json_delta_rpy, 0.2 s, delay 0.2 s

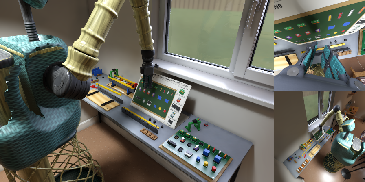R 610 -225 958, 0 0 -100, -57 -82 0, 23. Base. Camera -297 -903 1515, 67 57 -47, 64 -76 -1

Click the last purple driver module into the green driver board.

{"base": {"forward": 0.0, "left": 0.0, "turn_left": 6.9}}
